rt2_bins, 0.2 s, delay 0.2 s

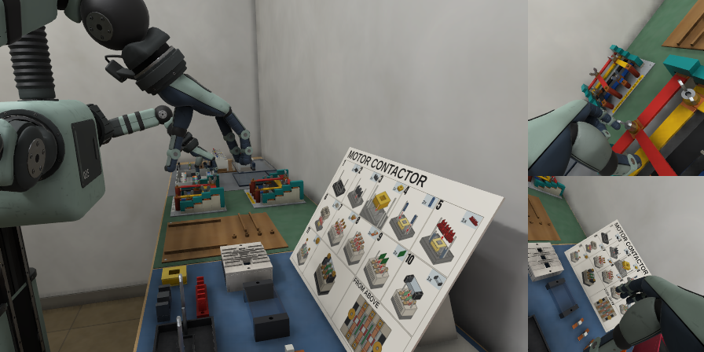R 368 -292 304, -1 0 -100, 95 30 -1, 81, tips 13 -10 103, 18 89 104, 3 90 105, -11 90 102. L 369 544 91, 0 1 -100, -100 -4 0, 29, tips 13 -9 104, 12 -64 105, 5 -37 63, -8 -34 55. Base. Camera 367 -781 394, 16 96 -23, 98 -17 -4

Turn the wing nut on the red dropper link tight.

0 128 128 128 128 128 128 0 128 128 128 128 128 128 128 128 128 128 128 128 114 124 129 128 128 128 150 128 128 128 128 127 128 128 128 128 128 128 128 128 128 128
